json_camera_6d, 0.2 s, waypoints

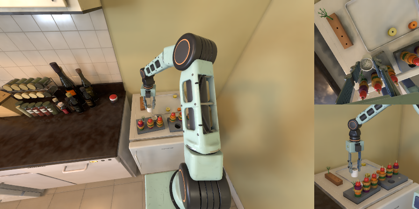R -57 11 806, 0 70 71, 100 4 -4, 45. Base. Camera 718, 0 -70 -72
{"arm": {"position": [-0.057, 0.011, 0.806], "rotation": [0.056, -0.713, 0.699, 0.998, 0.041, -0.038], "gripper": 0.045}, "base": [0.000, 0.000, 0.000]}

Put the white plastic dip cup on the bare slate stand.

{"arm": {"position": [-0.049, 0.005, 0.794], "rotation": [0.056, -0.713, 0.699, 0.998, 0.041, -0.038], "gripper": 0.035}, "base": [0.000, 0.000, 0.000]}
